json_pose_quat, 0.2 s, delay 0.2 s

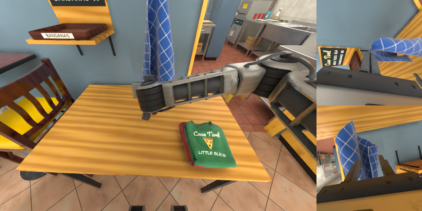R 497 35 272, 89 9 -44, -10 100 0, 51. L 591 11 557, 82 22 -53, -49 -22 -85, 2. Base. Head 0 45. Camera 121 0 526, 71 0 -71, 0 -100 0
{"right": {"position": [0.497, 0.035, 0.272], "rotation": [0.528, -0.041, 0.848, 0.026], "gripper": 0.051}, "left": {"position": [0.591, 0.011, 0.557], "rotation": [0.373, -0.717, 0.500, -0.311], "gripper": 0.002}, "base": [0.000, 0.000, 0.000], "head": [-0.001, 0.786]}

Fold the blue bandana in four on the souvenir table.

{"right": {"position": [0.520, 0.039, 0.261], "rotation": [0.527, -0.041, 0.848, 0.025], "gripper": 0.055}, "left": {"gripper": 0.004}}
